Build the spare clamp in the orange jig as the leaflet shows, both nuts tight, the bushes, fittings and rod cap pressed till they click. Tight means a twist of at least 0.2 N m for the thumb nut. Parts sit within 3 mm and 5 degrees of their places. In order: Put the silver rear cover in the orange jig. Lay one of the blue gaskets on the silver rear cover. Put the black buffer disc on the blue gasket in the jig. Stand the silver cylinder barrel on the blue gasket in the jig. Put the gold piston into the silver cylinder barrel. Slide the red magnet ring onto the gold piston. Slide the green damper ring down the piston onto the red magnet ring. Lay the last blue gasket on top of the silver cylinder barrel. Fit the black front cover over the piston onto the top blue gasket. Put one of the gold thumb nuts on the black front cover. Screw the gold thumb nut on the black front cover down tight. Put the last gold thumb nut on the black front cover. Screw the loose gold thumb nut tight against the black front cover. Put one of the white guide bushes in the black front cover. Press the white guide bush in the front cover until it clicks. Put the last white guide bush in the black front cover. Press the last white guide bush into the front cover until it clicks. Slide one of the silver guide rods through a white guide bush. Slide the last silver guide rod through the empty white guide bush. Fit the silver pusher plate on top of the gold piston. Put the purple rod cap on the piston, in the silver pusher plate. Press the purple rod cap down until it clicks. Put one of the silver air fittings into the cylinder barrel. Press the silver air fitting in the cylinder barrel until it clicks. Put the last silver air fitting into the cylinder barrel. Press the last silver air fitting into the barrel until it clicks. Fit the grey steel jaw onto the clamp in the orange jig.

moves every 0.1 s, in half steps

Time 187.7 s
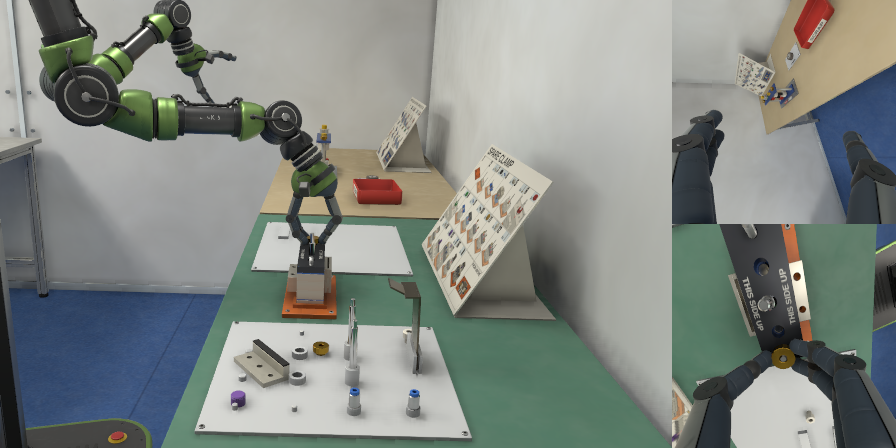C517 R491601542500600500402500520017t500480645i512514646m488514646e392532518 L419535707556550566468587462126t500575645i512426647m488426647e344535619

R498498498500608500500t500516494
R498496498500620500500t500516494m500490496
R498496498498626498500t500517494i500487495m500489496
R498496498498628498500t500519492i500485494m500487495
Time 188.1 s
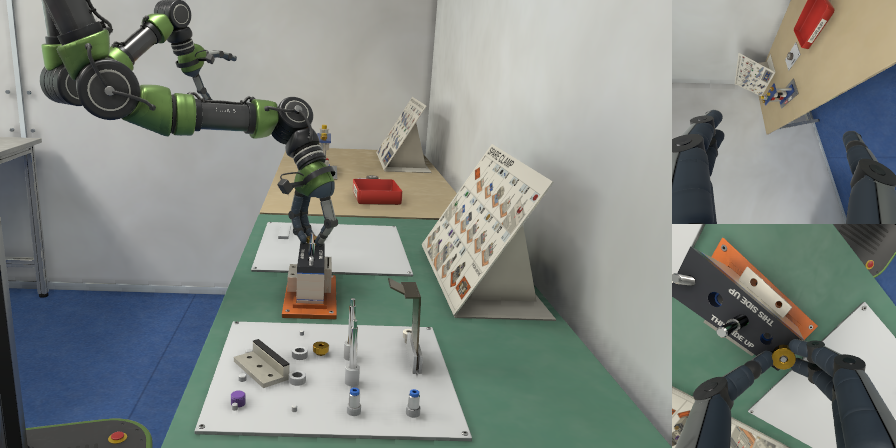C517 R491601542500600501434499576016t500481645i512514646m488514646e399529522 L419535707556550566468587462126t500575645i512426647m488426647e344535619

R498496498498626500500t500520492m500486495
R500496498498626500500t500521491i500484493m500486494
R500496498498626500500
R498496498498626500500
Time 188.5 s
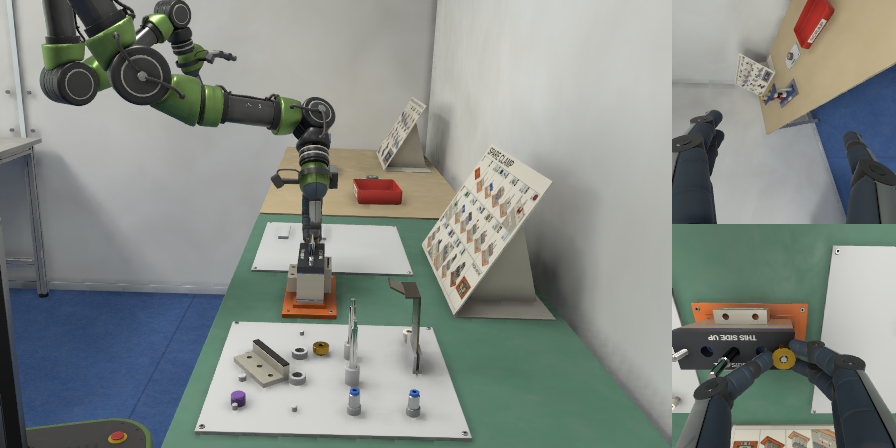C517 R491601542500600501499499600015t500481645i512514646m488514646e411523527 L419535706556550566468587462126t500575645i512426647m488426647e344535619

R498496498498626500500
R498496498500626500500
R498496498500622502500t500518493i500486495m500488495
R498496498500606502500t500515495i500488496m500490496
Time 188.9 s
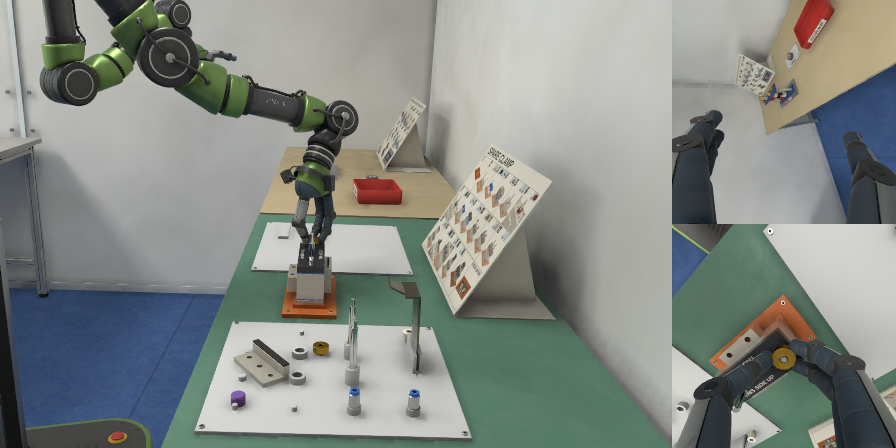C517 R491601542501600500563499577015t500481645i512514646m488514646e424515529 L419535706556550566468587462126t500575645i512426647m488426647e344535619

R498496498500584502500
R498496498500554502500t500517493i500486494m500488495
Rt500515495i500488496m500490497
R498496500500510500500
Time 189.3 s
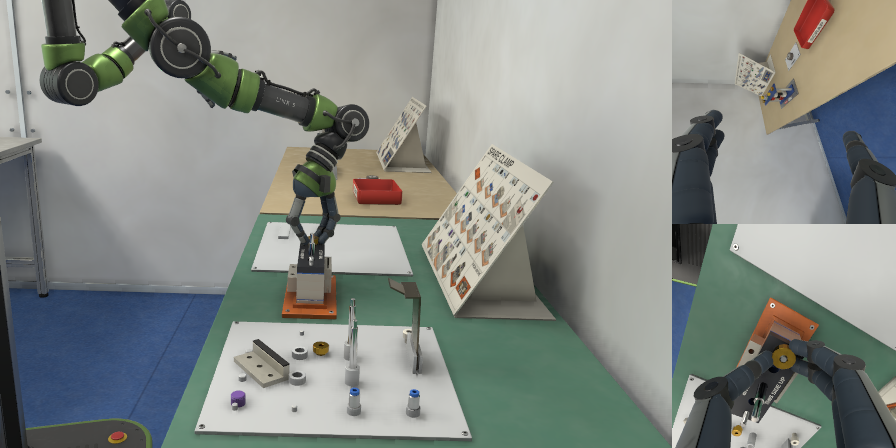C517 R491601542500600500584500555016t500481645i512514646m488514646e429511528 L419535706556550566468587462126t500575645i512426647m488426647e344535619

Rm500490496
hold
hold
R498498498500498500500t500507498i500494498m500495498
R498498498500494500500t500501500i500500501m500500501
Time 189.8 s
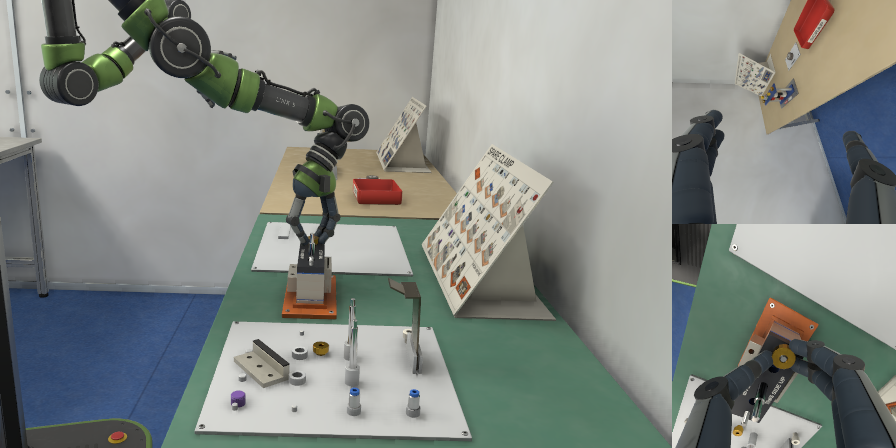C517 R491601542500600500584500555017t500481645i512514647m488514646e429511528 L419535706556550566468587462126t500575645i512426647m488426647e344535619

R498494498500486500500t500499500i500502500m500502500
R498490498500474500500t500498500i500503500m500503500
R498486498500462500500t500497499i500504499m500504499
R498484498500450500500t500495500i500507500m500507500
